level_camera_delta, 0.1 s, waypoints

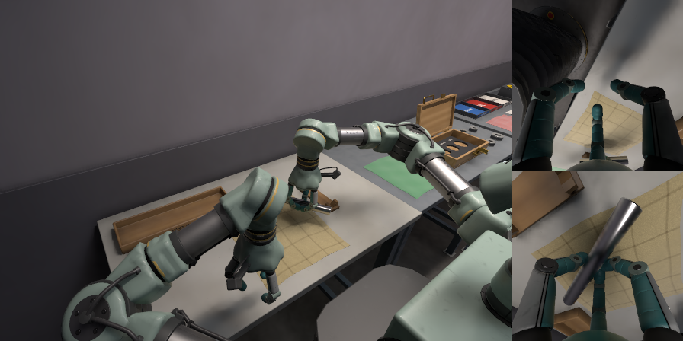R 151 565 658, 0 100 0, -41 0 -91, 13, tips 0 -24 146, 7 7 141, -6 7 141. L 16 526 361, 1 100 0, -100 1 -4, 44, tips 0 30 147, 26 -15 146, -26 -15 146. Base. Camera 618, 1 55 83, 100 -2 0

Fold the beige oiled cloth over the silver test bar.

R491499474500475501497t500535477i496479491m506478490 L500500499500501500501t500500500i500500500m500500500 B500500500
